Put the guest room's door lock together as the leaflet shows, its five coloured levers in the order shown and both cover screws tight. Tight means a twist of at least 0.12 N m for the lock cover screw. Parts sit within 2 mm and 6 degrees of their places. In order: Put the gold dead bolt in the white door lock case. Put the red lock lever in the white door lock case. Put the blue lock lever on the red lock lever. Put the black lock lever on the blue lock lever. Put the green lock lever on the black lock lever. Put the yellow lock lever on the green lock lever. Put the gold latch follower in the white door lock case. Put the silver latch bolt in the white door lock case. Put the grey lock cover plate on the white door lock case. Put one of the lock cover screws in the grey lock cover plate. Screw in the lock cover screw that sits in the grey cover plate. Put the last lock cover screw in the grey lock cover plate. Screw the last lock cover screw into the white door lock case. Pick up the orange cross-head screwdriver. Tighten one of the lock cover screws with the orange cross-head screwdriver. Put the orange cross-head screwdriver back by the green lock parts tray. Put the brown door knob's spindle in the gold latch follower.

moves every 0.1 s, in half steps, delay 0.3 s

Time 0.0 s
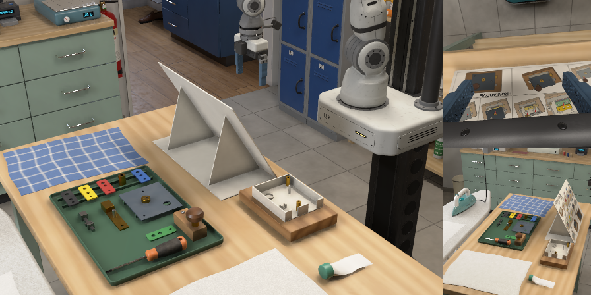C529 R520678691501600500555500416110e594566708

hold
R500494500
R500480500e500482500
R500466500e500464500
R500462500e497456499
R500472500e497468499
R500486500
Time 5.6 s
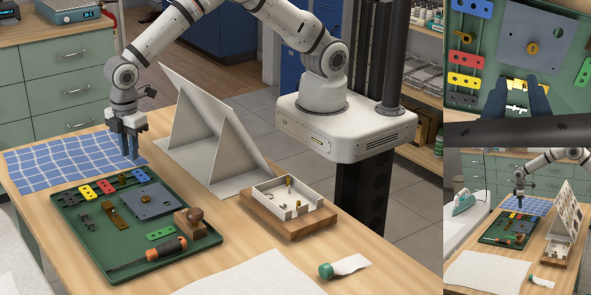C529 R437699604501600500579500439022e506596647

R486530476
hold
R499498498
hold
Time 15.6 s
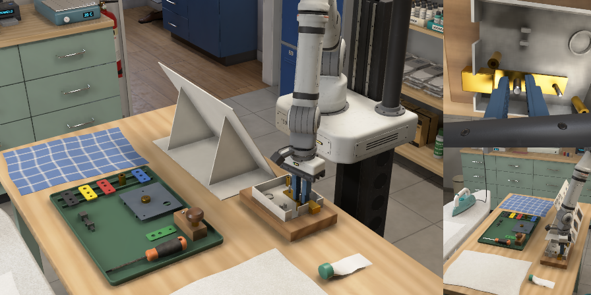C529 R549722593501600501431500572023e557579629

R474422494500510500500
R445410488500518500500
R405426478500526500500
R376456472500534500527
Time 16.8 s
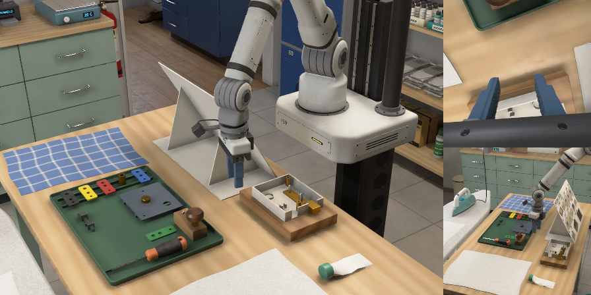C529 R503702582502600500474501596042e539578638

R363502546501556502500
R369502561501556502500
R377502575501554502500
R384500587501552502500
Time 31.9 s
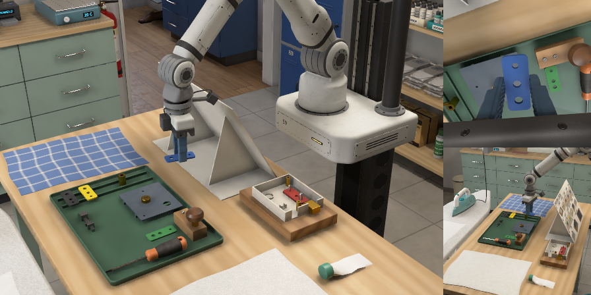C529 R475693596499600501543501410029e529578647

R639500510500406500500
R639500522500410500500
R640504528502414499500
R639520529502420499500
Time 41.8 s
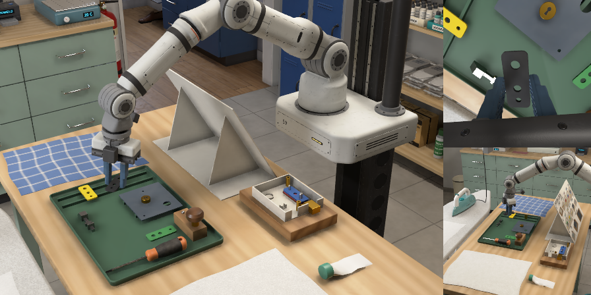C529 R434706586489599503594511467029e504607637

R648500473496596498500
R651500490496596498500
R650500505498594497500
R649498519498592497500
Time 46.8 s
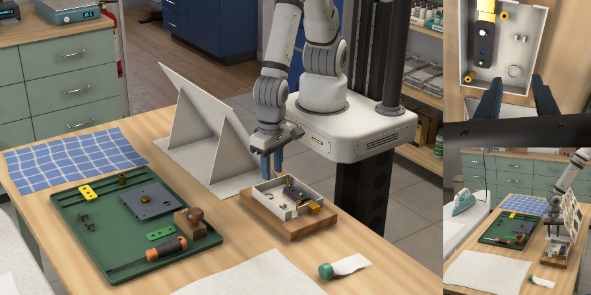C529 R526703593503600504436506424036e551571642

R362502459497422502500
R363508458497424502500
R366522459497426502500
R371536459497430502500
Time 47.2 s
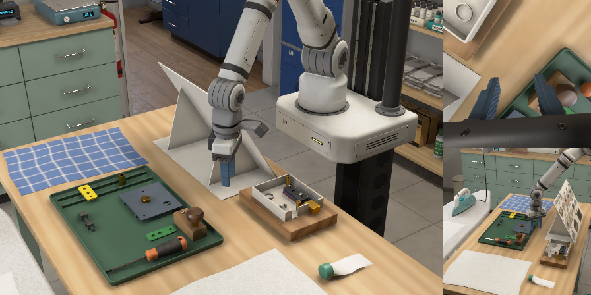C529 R498702584501600503482504402042e539578638

R385562464498436501500
R405586471498444501500
R439590482498460501500
R471574489498474501500
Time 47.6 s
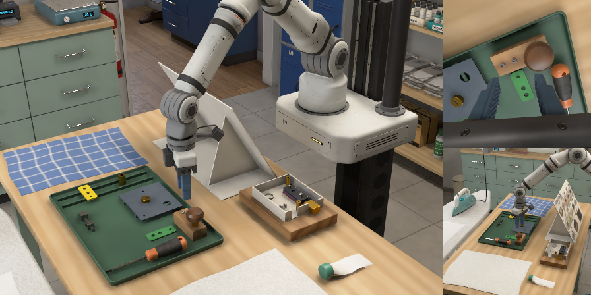C529 R472707575500600501532501405042e524591632

R493544495
R502518499498496501500
hold
hold
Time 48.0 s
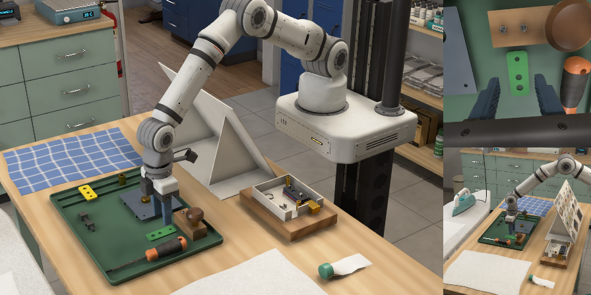C529 R461723572501600501556500417042e513608626

hold
R495516496
R492532493500502500500
R494542494
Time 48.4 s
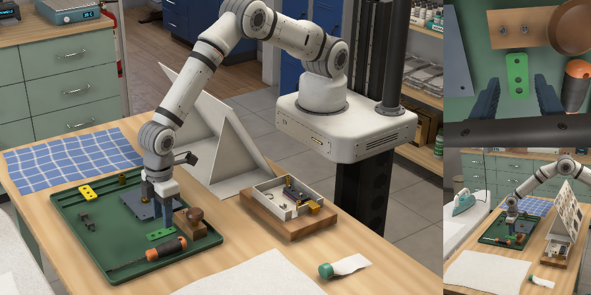C529 R461724572500600500556500417042e512609625

R498538497500502500500
R500522500
hold
R500500500
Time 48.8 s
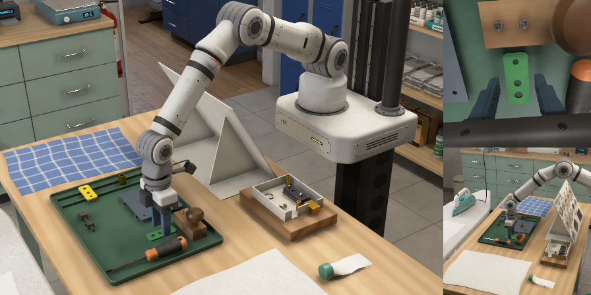C529 R460730571500600500555500417042e511613624

R500500500498500501478
hold
hold
hold
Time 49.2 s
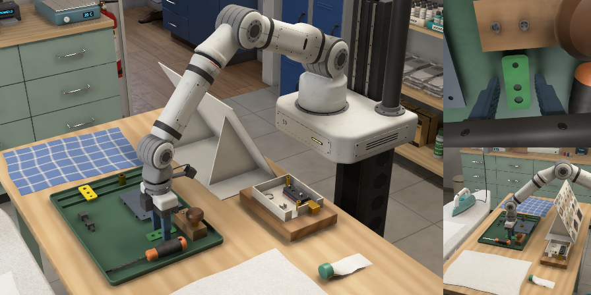C529 R460732571500600500555500416042e510615623

hold
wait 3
R500478500500498500500
R503450501500494500500
R512412500500484500500
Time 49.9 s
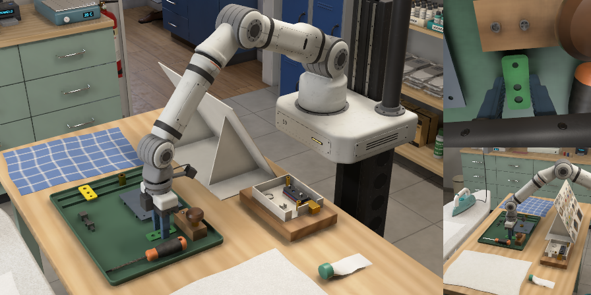C529 R460732571500600499555500416029e510615623

R528390500500470500500
R555386496501460502500
R585402495503452501500
R612436494502446499500
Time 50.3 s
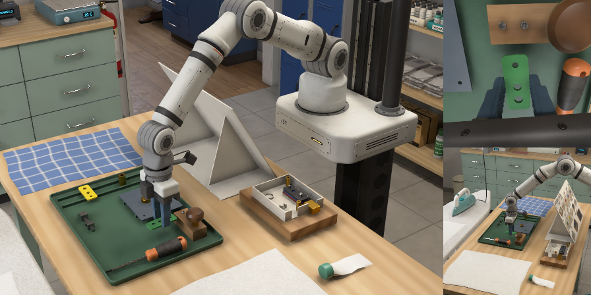C529 R461720571500600499561500421029e512609625

R626466495502442499500
R636490501502438499500
R638496509500436500500
R636500521499436498500
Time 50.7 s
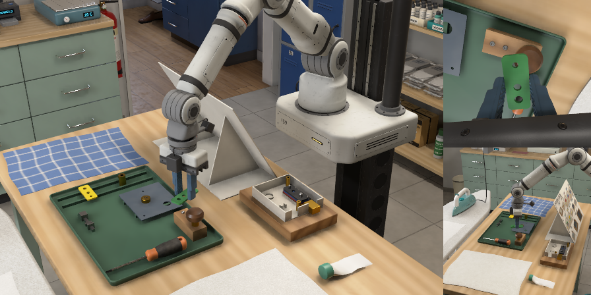C529 R479703570499600500585500447029e525592630

R631500536501436497500
R626500552502438499500
R620500565500440500500
R614502575500442500500
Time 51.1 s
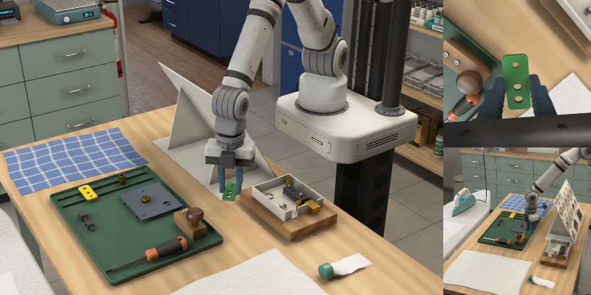C529 R506702573500600499599500489029e539582632

R609510578502446499500
R600530574502454499500
R588552565502462499500
R554560543502474499500
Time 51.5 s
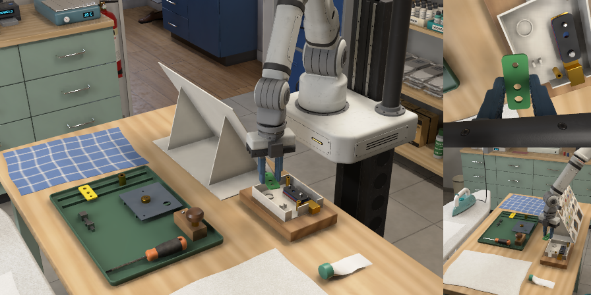C529 R530703587500600499595501531029e552573640

R524556518501486497500
R505534504
R500512500500498500500
R500498500
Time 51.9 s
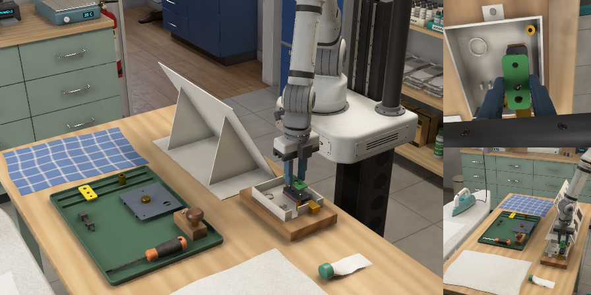C529 R545713598500600500585500552029e558571640

hold
hold
R499502498
R500504500
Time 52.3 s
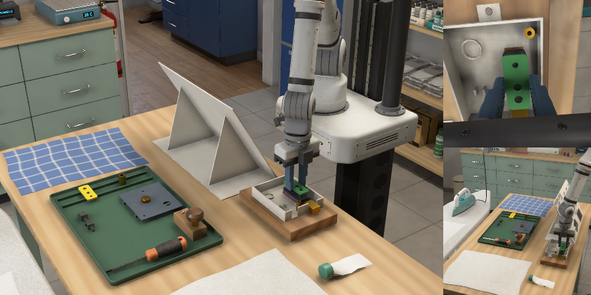C529 R545716598500600500584499554029e557573637

R499506498
R500508500
R500510500
R501512502
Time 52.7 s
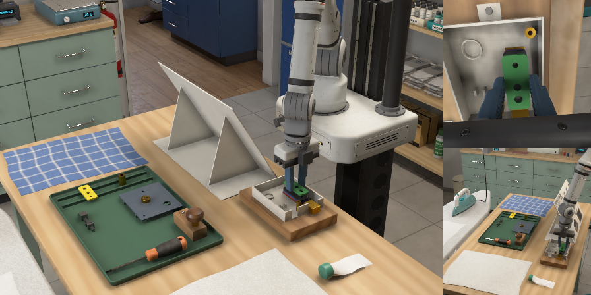C529 R545716598500600500584499554029e557573636

R500512500
R500512500
R500508500
hold
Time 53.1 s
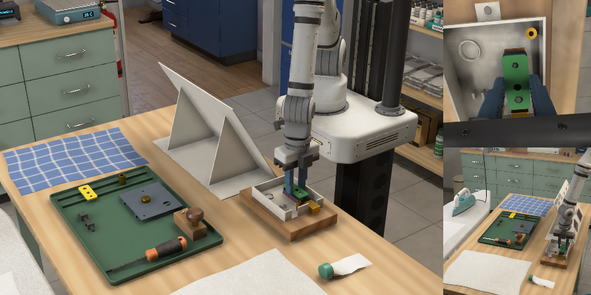C529 R545718598500600500584499554029e556575635

R500500500
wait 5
R500500500500500500514
R500500500500502500506
hold
R500500500500500500500
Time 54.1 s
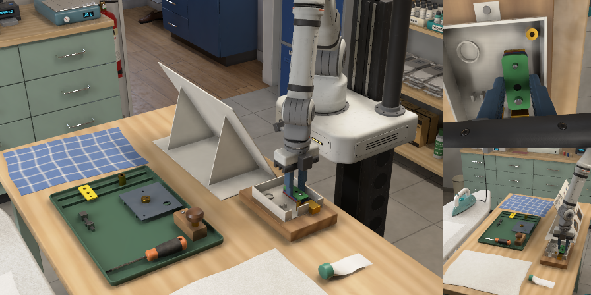C529 R545720598501600500584499554029e556576633

R500494500
R501476502
R498448501
R491412500
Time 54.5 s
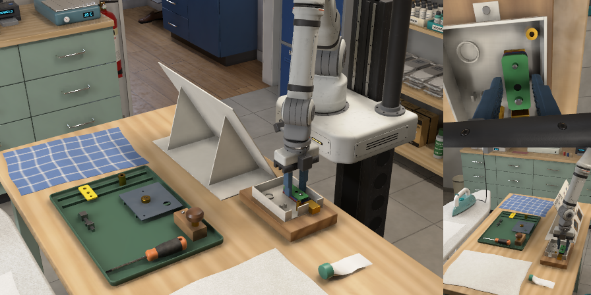C529 R545720598501600500585499553035e556576633

R473390497
R437394494
R402414494500500500507
R373444492
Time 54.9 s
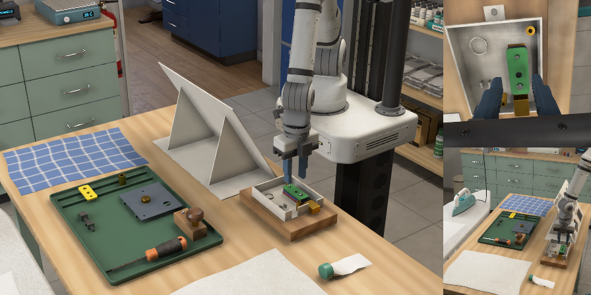C529 R544707598501600500585500553035e558570642

R361468490
R356488490
R354496491501500502500
R355500495
